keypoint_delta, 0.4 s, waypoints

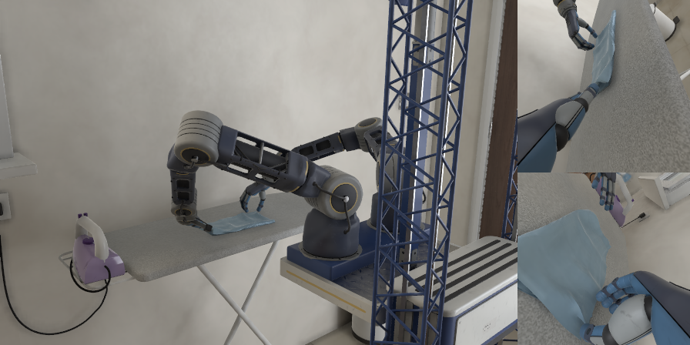R -26 595 1750, -15 98 9, -93 -11 -35, 34, tips 12 16 104, 18 63 105, 4 63 105, -10 63 102. L -221 596 1448, -25 96 16, -23 10 -97, 25, tips 47 -87 62, 22 -120 82, 4 -129 85, -15 -121 82. Camera 1498, 0 25 97, 100 0 0

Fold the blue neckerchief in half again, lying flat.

R497511499510500504501502501t500500500i500500500m500500500r500500500 L500500500501500504499500496t500500500i500500500m500500500r500500500
